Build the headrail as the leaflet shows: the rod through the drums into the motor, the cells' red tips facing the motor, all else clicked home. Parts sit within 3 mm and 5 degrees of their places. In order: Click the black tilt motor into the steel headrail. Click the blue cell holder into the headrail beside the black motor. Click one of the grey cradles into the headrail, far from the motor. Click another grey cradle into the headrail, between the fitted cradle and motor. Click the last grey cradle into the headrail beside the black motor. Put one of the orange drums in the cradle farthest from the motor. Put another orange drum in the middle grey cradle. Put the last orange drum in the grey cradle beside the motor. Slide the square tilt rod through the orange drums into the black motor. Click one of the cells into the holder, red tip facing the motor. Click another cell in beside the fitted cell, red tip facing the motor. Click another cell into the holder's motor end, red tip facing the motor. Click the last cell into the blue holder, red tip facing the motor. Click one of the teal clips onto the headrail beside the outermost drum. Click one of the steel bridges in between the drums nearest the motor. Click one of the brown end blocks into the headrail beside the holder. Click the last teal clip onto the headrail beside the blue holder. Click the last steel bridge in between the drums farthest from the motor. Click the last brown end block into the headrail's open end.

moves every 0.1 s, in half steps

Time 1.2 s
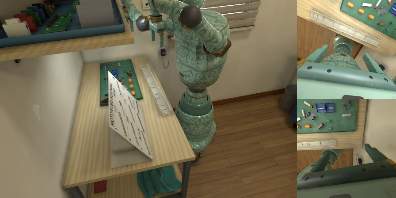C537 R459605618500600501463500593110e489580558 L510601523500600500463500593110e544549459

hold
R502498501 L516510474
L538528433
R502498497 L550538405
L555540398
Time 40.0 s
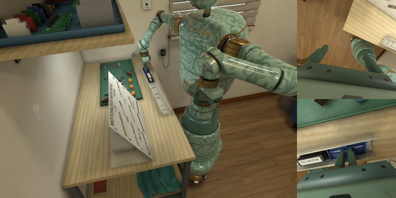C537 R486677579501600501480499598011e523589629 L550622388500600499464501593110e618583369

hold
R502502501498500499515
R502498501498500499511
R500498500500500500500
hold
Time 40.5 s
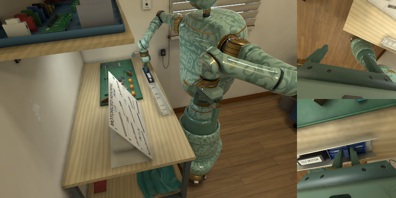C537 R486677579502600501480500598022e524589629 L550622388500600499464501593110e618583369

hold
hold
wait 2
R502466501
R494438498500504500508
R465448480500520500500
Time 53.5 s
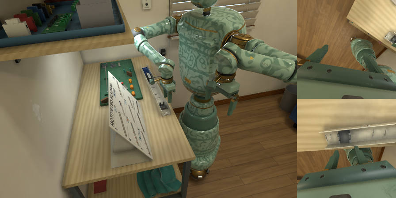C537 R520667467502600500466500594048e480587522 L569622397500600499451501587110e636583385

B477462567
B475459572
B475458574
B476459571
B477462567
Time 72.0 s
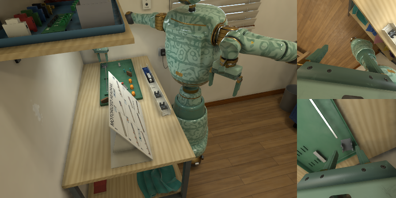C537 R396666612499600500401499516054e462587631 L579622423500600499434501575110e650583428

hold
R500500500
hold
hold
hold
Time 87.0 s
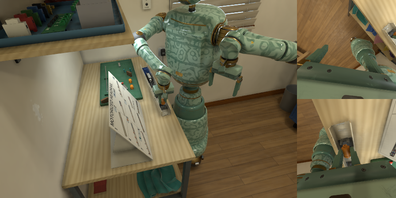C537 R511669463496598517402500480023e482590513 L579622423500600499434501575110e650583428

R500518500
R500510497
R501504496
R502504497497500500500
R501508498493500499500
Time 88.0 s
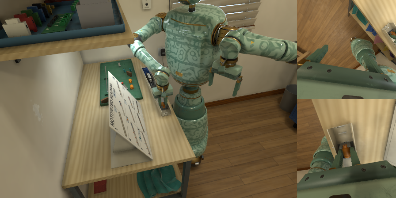C537 R510676463499600500402500480023e475594518 L579622423500600499434501575110e650583428

R502506501498500499500
hold
hold
R500502503500500500515
R500500503500500500505
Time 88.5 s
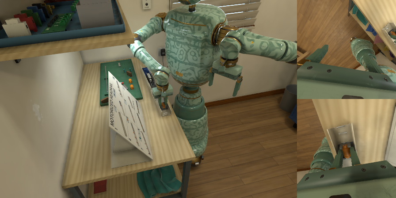C537 R511676463500600499402500480031e475594519 L579622423500600499434501575110e650583428

hold
hold
R500498500
hold
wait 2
R499470502
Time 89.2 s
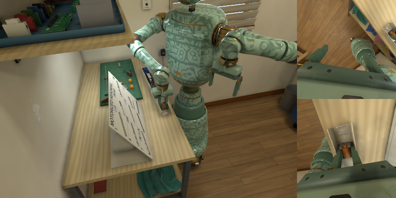C537 R511676463500600499402500480028e475594519 L579622423500600499434501575110e650583428

R495446506
R471454533502500501500
R446476562502502501503
R430490578
R427494582
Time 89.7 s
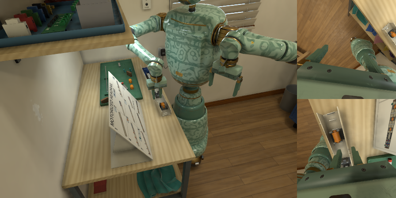C537 R501667474499600499402499481031e463585529 L579622423500600499434501575110e650583428

R427496582501502498500
R427498582503502500503
R427498582e453484588
R427496582
R427496582500502500500
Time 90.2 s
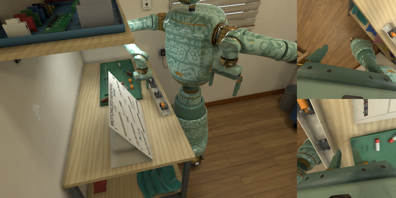C537 R481666496500600499402500482034e448582553 L579622423500600499434501575110e650583428

R427498582
R427498582502502501500
R429498579502502501503
R443498565
R459500549
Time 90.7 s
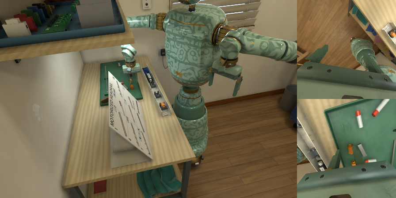C537 R463665518500600499401500484037e443582581 L579622423500600499434501575110e650583428

R477500525
hold
hold
hold
R499528502502500501495
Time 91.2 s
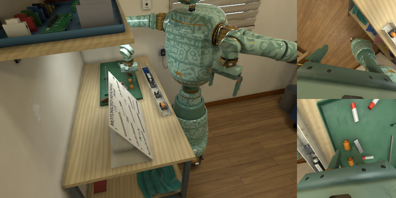C537 R460665521500600500401500483037e444582585 L579622423500600499434501575110e650583428

R498554503
R499558502
R500548500
R502530501
R502512501
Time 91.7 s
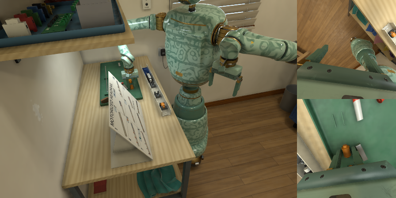C537 R459678521499600501401499483032e443589582 L579622423500600499434501575110e650583428

hold
hold
R500498500500500500468
hold
hold
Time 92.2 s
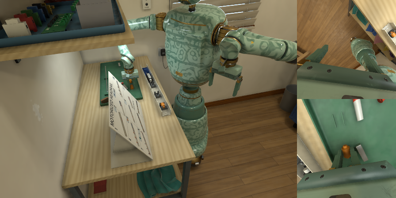C537 R459678521499600501401499483023e444589582 L579622423500600499434501575110e650583428

hold
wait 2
R502464501
R507432498
R532438482504500501500
R561462465509500502500
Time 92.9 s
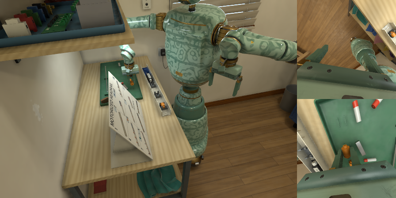C537 R462668520499600501401499483023e443584581 L579622423500600499434501575110e650583428

R581482452510498503500
R591496447510498500500e519484383
R594502447510498500500
R594502447510498500500
R593500444510498500500
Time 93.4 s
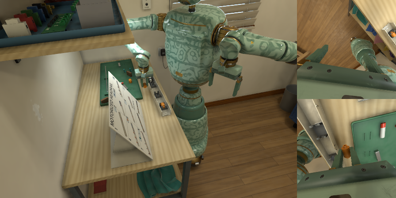C537 R486667505497599511402499482023e450580550 L579622423500600499434501575110e650583428

R591502447510498500500
R575502457507498501500
R553502468504498501500
R528500484
hold
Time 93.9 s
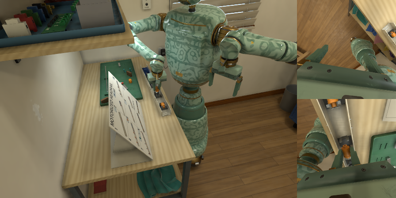C537 R504667494496598518402499480023e462580530 L579622423500600499434501575110e650583428

hold
hold
R501508496
R503518492
R504522495499500502500
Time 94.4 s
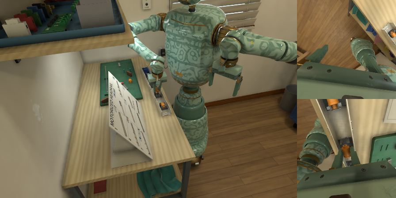C537 R504669493496598518402500480023e463582529 L579622423500600499434501575110e650583428

R501520498
R500512497
R501504496
R501504496498500499500
R501508498494500498500
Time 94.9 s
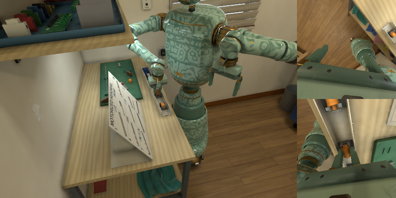C537 R504672492496598517402499480023e463584528 L579622423500600499434501575110e650583428

R500512500483500496500
R500514503475500493500
R500510503479500494500
R502508501487500497500
R502508501
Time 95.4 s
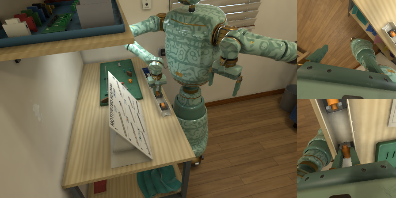C537 R504676492499600501402499480023e458588535 L579622423500600499434501575110e650583428

R502506501498500499500
hold
hold
R500500500
hold
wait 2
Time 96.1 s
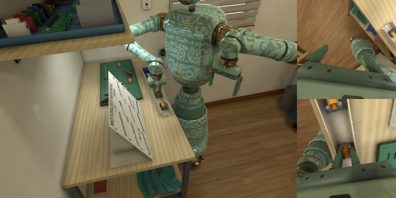C537 R504676492500600500402500480023e458589536 L579622423500600499434501575110e650583428

R500500500500500500515
R502500501500500500505
hold
hold
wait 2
R499468502
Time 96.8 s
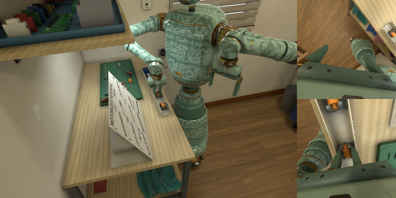C537 R504676492500600500402500480028e458589535 L579622423500600499434501575110e650583428

R492442507500500500503
R467452532
R439474561502502501500
R422488579
R418496580500502500500
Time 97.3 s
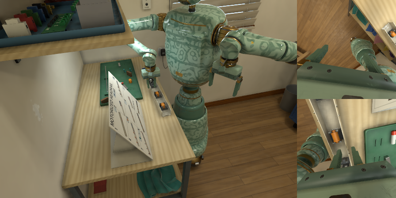C537 R493667504500600500402500481031e449580551 L579622423500600499434501575110e650583428

R420498582
R420496582502502501504
R418496580
R417498582
R417498582
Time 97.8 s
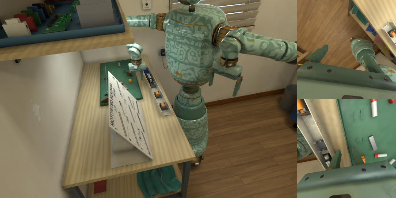C537 R471666526500600500402500482035e444580585 L579622423500600499434501575110e650583428

R419498579499502502500
R432498566
R451498548502502501500
R472498526
R491500508
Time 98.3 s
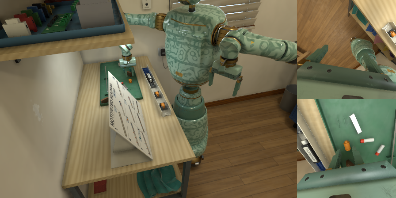C537 R456665542500600500401500484035e448582607 L579622423500600499434501575110e650583428

hold
hold
R500528503e498520496
R499556504502498501500e496536492
R500560503
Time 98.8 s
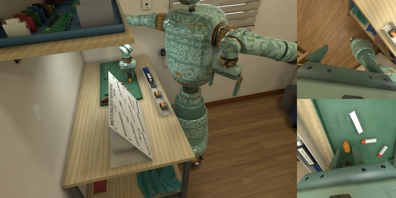C537 R456671542499600501401499483035e447586606 L579622423500600499434501575110e650583428

R502548501
R502530501
R500512500
hold
hold
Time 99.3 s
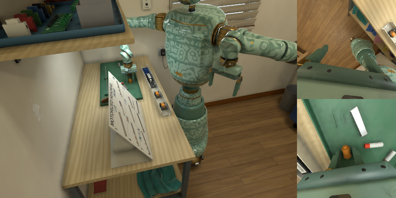C537 R456679543499600501401499483035e447589604 L579622423500600499434501575110e650583428

R500498500500500500465
hold
hold
hold
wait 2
R502460501
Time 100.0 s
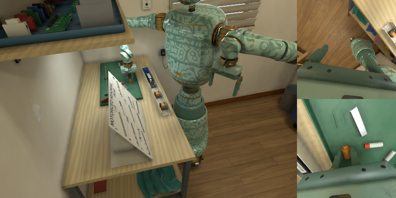C537 R456678543499600501401499483023e447589604 L579622423500600499434501575110e650583428

R508426499
R542436485504500501500
R579464468512498502500
R599486456513498503500e476478379
R607498452513498503500
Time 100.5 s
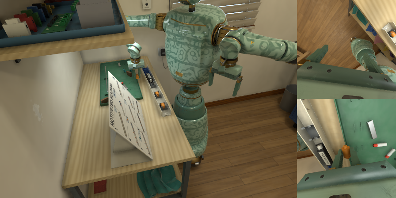C537 R473666534497600508402498482023e444582591 L579622423500600499434501575110e650583428

R611502453514498501500
R609502456513498500500
R591502463510498500500
R568502472508498499500
R538500484
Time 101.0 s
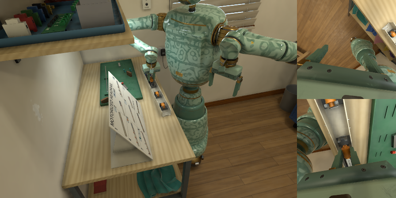C537 R497667523495598518402499480023e448581554 L579622423500600499434501575110e650583428

R514500496
hold
hold
R501510498
R502520497
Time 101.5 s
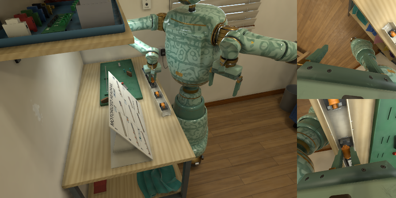C537 R497669523496598518402500480023e449582552 L579622423500600499434501575110e650583428

R501522498
R500520500497502500500
R501512498
R501504496
R502504497
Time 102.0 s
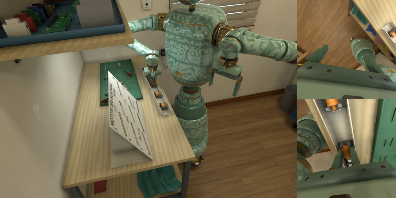C537 R497672522496598517402499481023e449585551 L579622423500600499434501575110e650583428

R501508498494500498500
R500512500483500496500
R502512501475500493500
R502512501479500494500
R502510501487500497500
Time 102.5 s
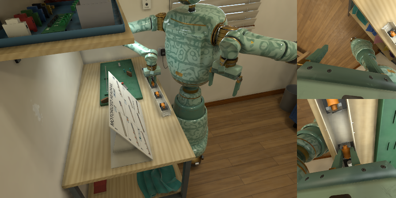C537 R497676522499600502402499481023e446590560 L579622423500600499434501575110e650583428

R503508500494500498500
R503504500
R502502501
hold
hold
R502500501500500500514
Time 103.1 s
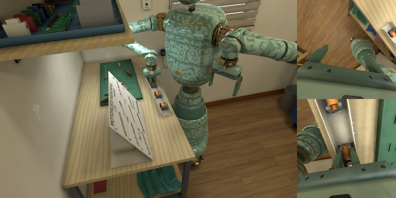C537 R497677522500600501402500480023e446592562 L579622423500600499434501575110e650583428

R502498501500500500505
hold
hold
hold
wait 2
R499468502
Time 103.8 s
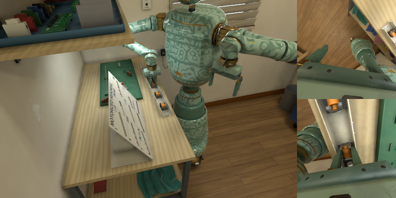C537 R497677522500600501402500480028e446592562 L579622423500600499434501575110e650583428

R492440504
R458450515
R416476528502500501497
R396492535500498500500
R389498537
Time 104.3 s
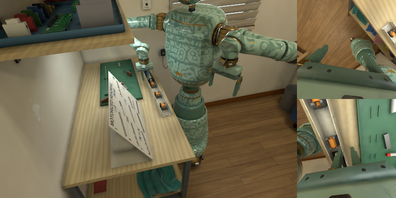C537 R482667528500600500402500480025e443583580 L579622423500600499434501575110e650583428

R387498536500498503500
R387498536
R386498534
R386498534500498503497
R386498534
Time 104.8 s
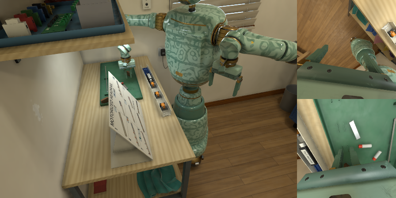C537 R451666538500600500402500478022e447583604 L579622423500600499434501575110e650583428

R387498536
R387498536
R387500536502498501500
R387500536
R389498534499498502497
